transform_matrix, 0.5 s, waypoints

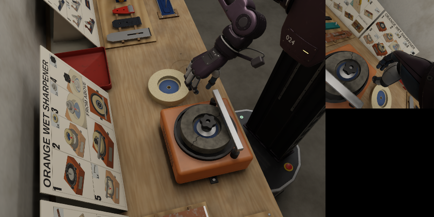R 479 -21 1071, 1 0 -100, 98 -21 1, 24, tips 13 22 104, 18 58 105, 3 61 105, -10 61 102, -23 63 92. Base. Camera 841 322 1676, -32 -47 -82, -84 54 2
matrix: 0.207 0.978 0.007 0.479 0.978 -0.207 -0.002 -0.021 -0.001 0.007 -1.000 1.071; gripper: 0.024; thumb: 0.013 0.022 0.104; index: 0.018 0.058 0.105; middle: 0.003 0.061 0.105; ring: -0.010 0.061 0.102; little: -0.023 0.063 0.092
base: 0.000 0.000 0.000

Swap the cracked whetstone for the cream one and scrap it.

matrix: 0.272 0.962 0.001 0.444 0.962 -0.272 0.000 0.062 0.000 0.001 -1.000 1.034; gripper: 0.030; thumb: 0.013 0.018 0.104; index: 0.018 0.060 0.106; middle: 0.003 0.060 0.105; little: -0.023 0.064 0.092
base: 0.000 0.000 0.001
